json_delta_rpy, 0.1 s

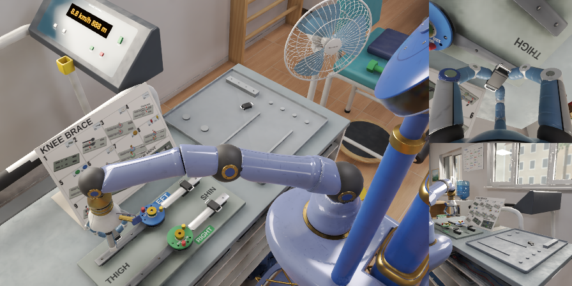R 492 480 89, 0 -1 -100, 2 100 -1, 30, tips 0 -24 132, 20 11 132, -20 11 132. Base. Camera -133 784 1138, 44 -53 -72, -76 -65 1

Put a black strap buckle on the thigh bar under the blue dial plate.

{"arm": {"position": {"x": 0.1, "y": 0.2, "z": -0.4}, "grip": 0.11}}
